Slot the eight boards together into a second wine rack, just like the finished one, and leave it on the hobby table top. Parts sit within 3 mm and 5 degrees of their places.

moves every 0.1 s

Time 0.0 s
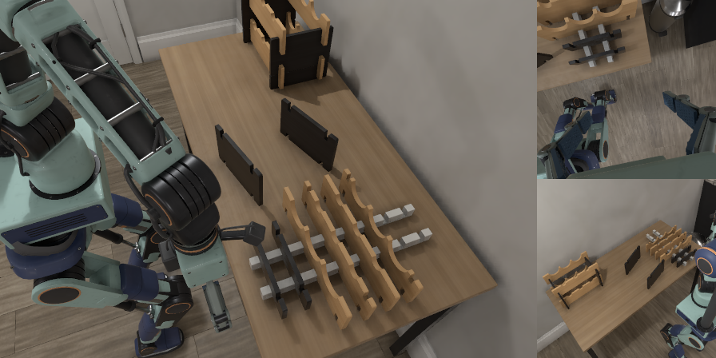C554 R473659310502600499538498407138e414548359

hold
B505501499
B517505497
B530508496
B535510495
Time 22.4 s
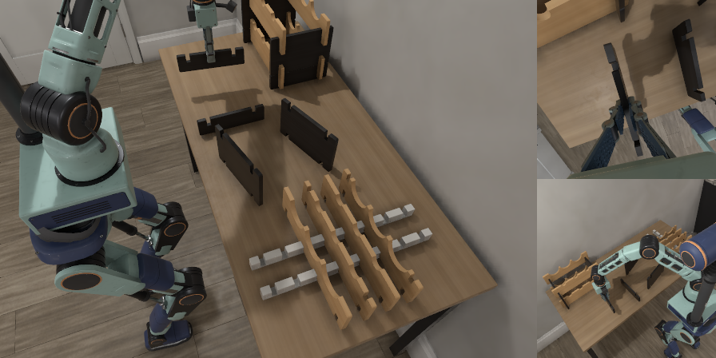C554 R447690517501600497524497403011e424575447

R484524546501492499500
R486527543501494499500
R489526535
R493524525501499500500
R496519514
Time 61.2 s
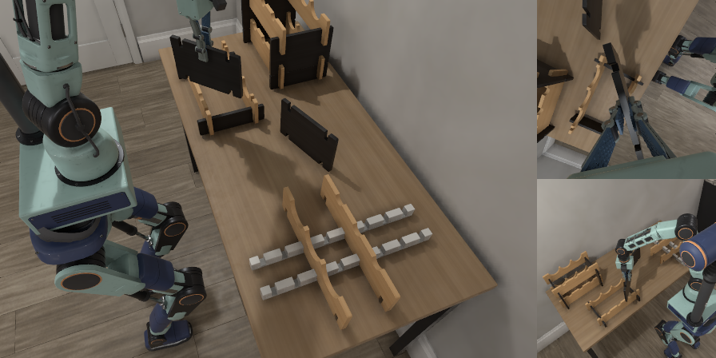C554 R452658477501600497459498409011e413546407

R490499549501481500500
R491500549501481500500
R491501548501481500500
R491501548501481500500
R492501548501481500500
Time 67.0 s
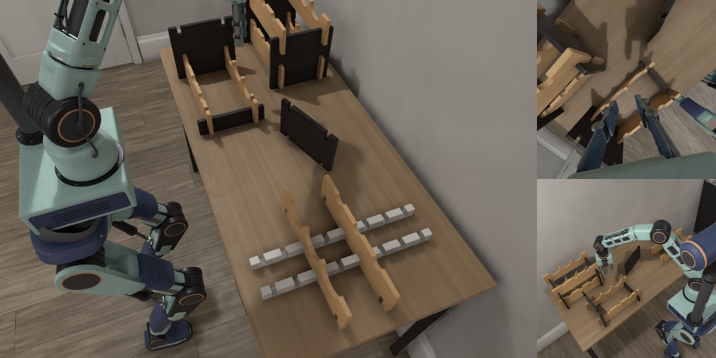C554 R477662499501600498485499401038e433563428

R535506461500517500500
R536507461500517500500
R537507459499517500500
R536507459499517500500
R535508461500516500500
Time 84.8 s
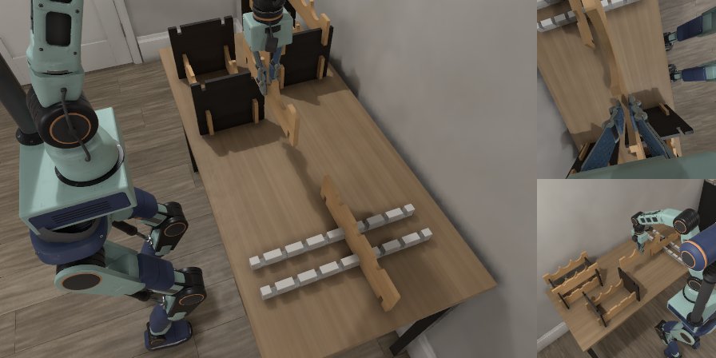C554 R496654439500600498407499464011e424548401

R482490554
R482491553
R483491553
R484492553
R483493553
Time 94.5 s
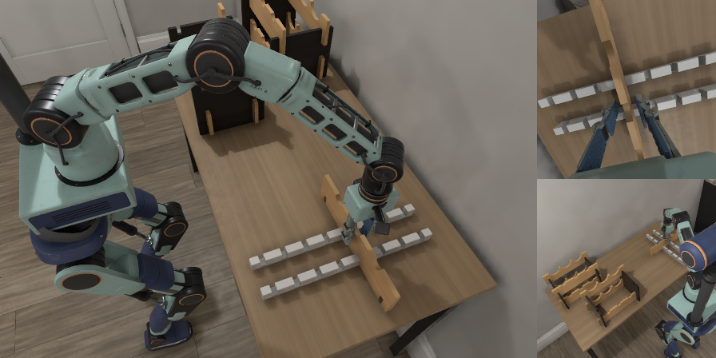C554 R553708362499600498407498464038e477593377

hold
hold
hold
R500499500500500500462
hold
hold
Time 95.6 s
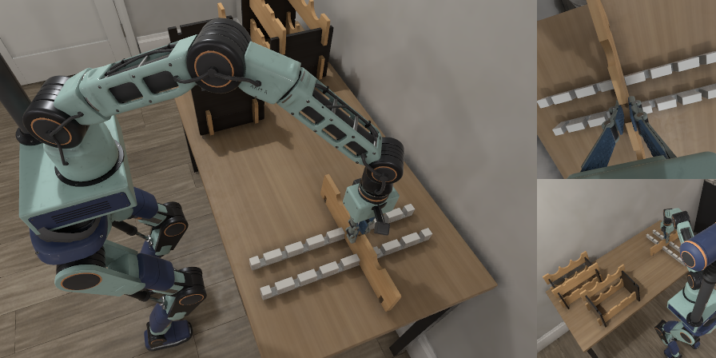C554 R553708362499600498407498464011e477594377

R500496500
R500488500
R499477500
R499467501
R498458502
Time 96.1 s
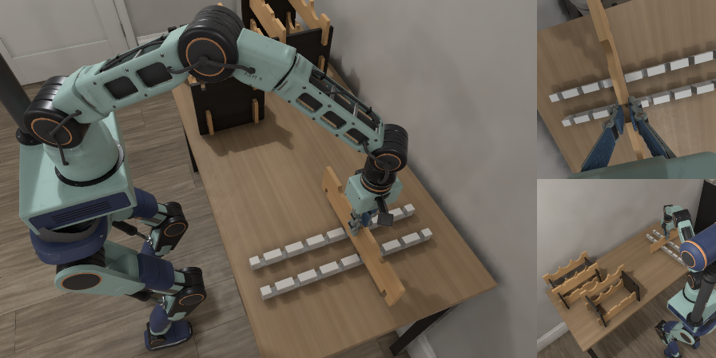C554 R553697362499600499407499464011e475589378

R497450503
R493447506
R488449511
R484453518e477470507
R482456524
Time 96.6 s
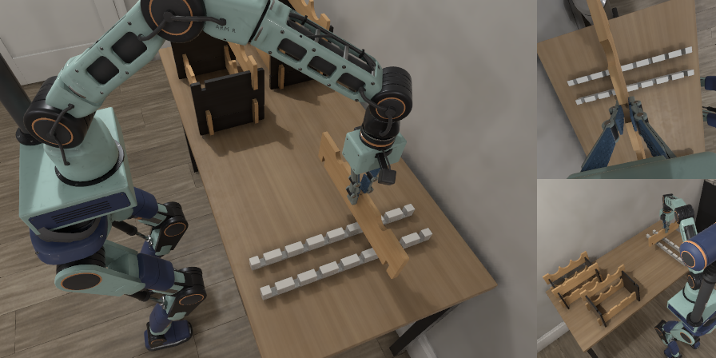C554 R547670368500600498407499464011e464573381

R479459529
R475464533
R472468536
R470471537
R470474537
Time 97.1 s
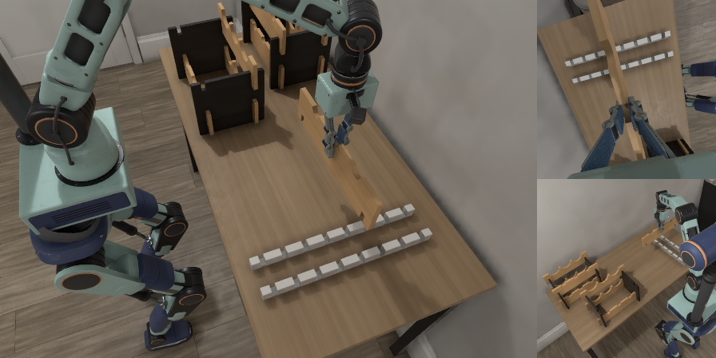C554 R534654384500600498407499464011e448558388

R468477538
R467481540
R467484541
R467487542
R466489543
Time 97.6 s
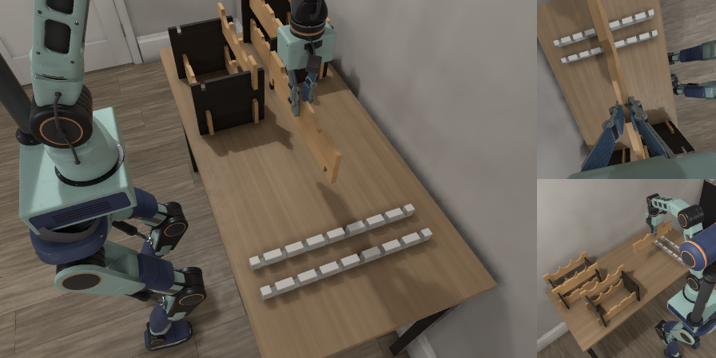C554 R513644408500600498407499464011e430549393

R465492541
R465494541
R464494541
R463494541500499501500
R463495542
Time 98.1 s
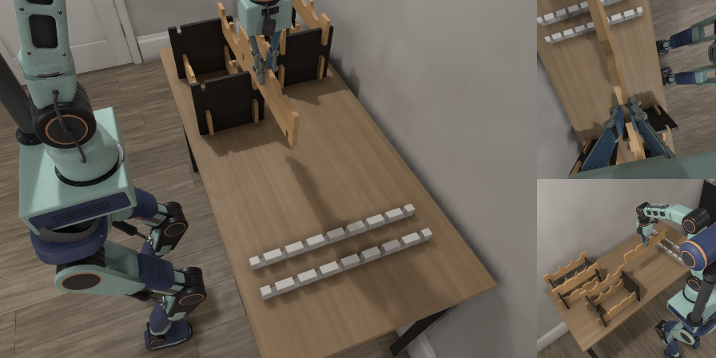C554 R494640430499600498407499464011e417545394

R464496542
R465497542
R467499540
R468499541
R468498543
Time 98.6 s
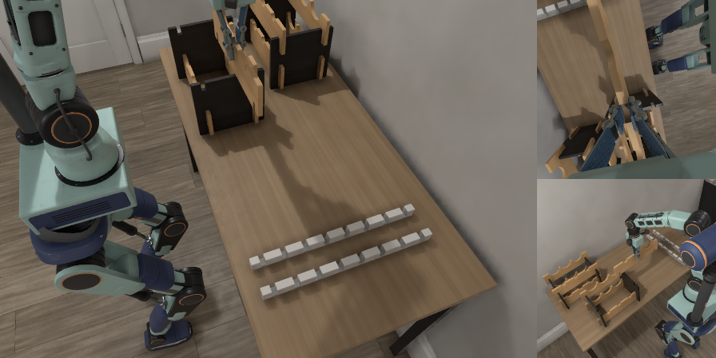C554 R475640452499600498407498464011e411544396

R466499544
R465501545
R465502543
R464503543
R465504542
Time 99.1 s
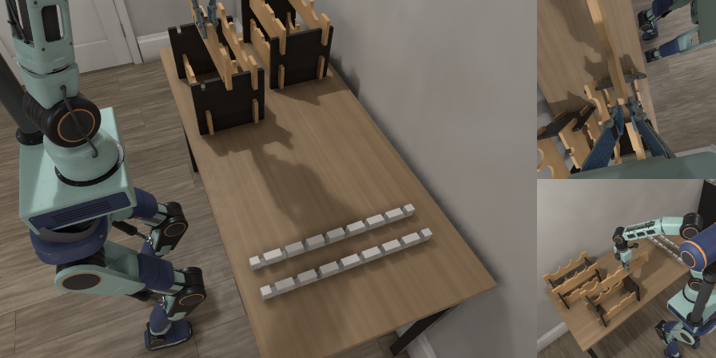C554 R455641475499600498407498464011e411545402

R465505542
R467508540
R468513537
R473516532
R480518525
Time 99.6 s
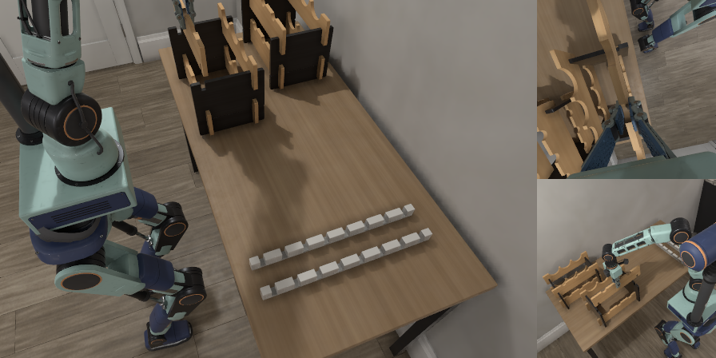C554 R438648495499600497407498463011e413549414

R487518516
R493515508
R497509502
R499503500
hold
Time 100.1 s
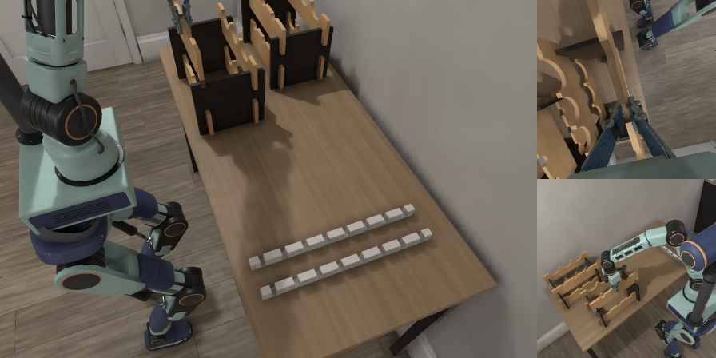C554 R435653498499600498407498463011e414551419

hold
R501508499500500499500
R502517499
R502521501501500499500
R501519501
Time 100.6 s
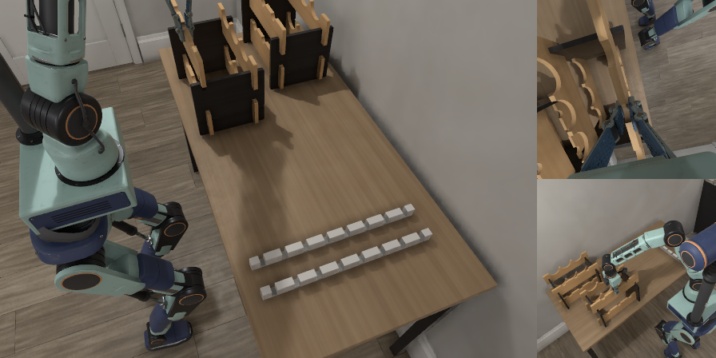C554 R436661498500600499407500463011e414552421

R500516500
R500512500
R500506500
hold
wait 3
R500501500
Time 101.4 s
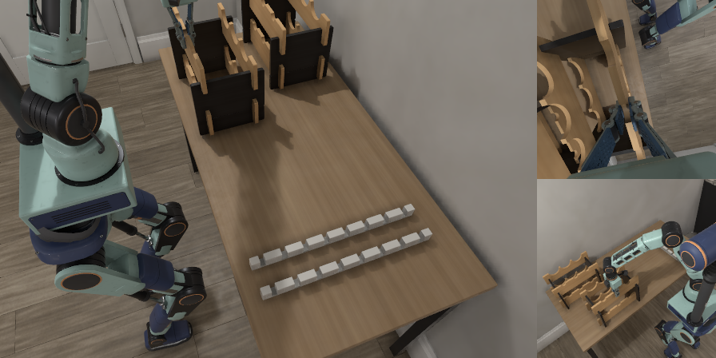C554 R436665498500600499407500463011e415553423

R500505500
R500510499
R500512500
R499513500
R499510500e506504504
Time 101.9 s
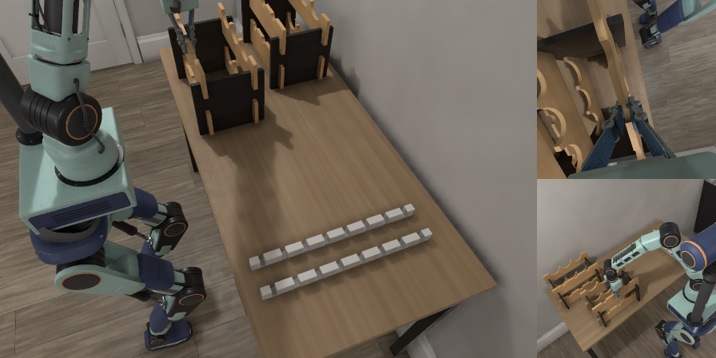C554 R436671498500600499407500464011e416554425

R500507499
hold
hold
hold
R500499500
hold
hold
hold
R500500500500500500527
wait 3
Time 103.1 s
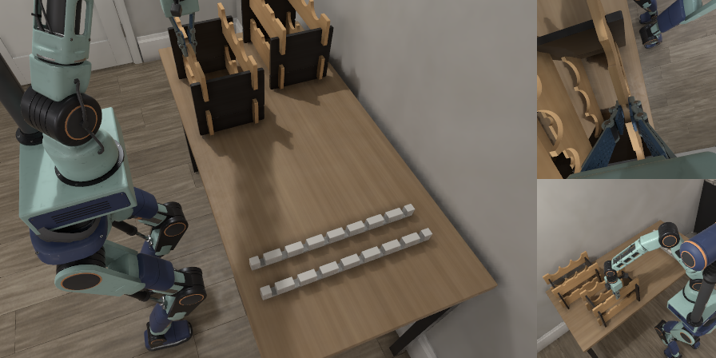C554 R436672498500600499407500463011e418555425

hold
hold
hold
hold
hold
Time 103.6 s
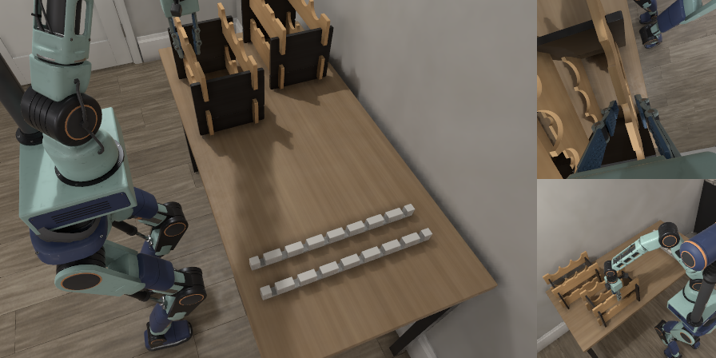C554 R436672498500600499407500463038e418555425

hold
R500497500
R500491500
R500481500
R500469500
R500461500
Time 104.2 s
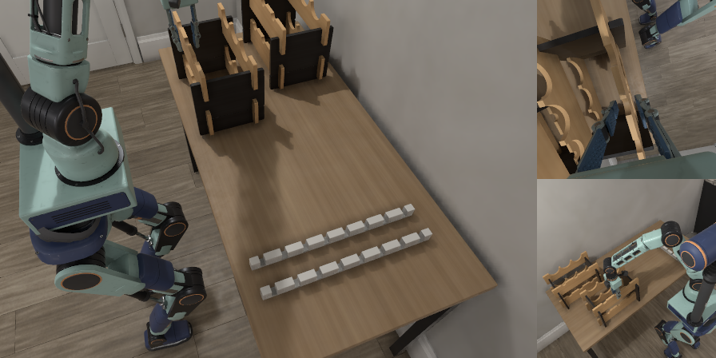C554 R436664498500600499407500464038e416553422

R499457497
R497461491
R495473485
R494485483
R494494486
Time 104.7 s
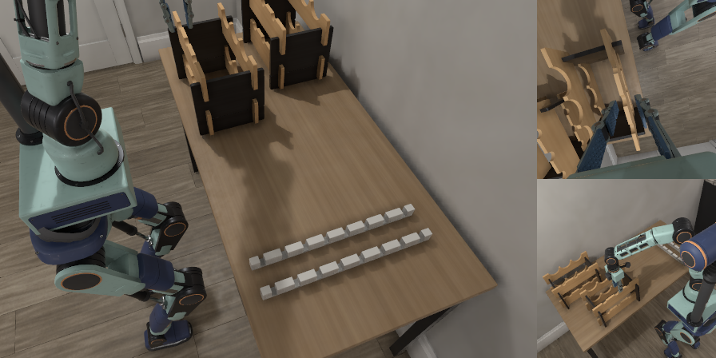C554 R434647492500600499407500463038e410547412

R496498491
hold
hold
hold
hold
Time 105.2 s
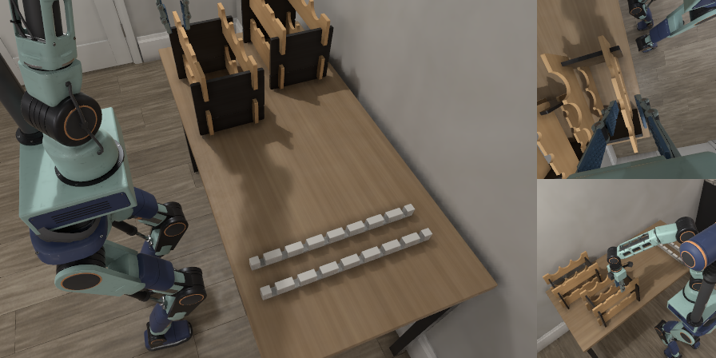C554 R433647490500600499407500463038e409547410

hold
hold
hold
hold
hold
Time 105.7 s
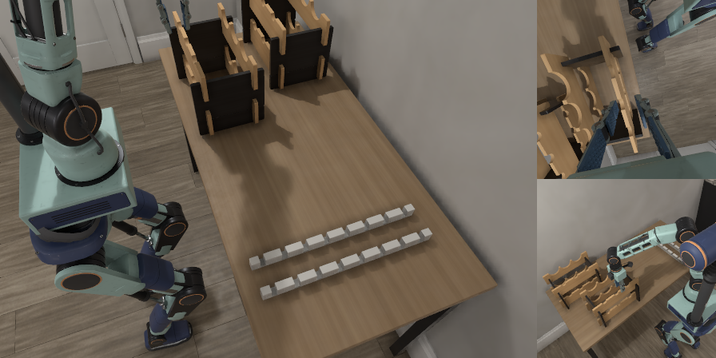C554 R433647490500600499407500463038e409547410

hold
hold
hold
hold
hold
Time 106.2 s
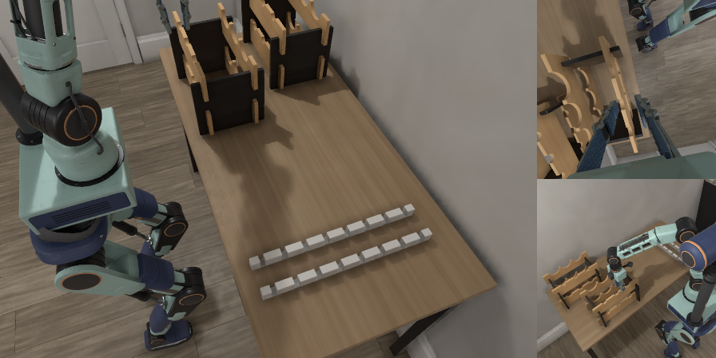C554 R433647490500600499407500463038e409547410

done
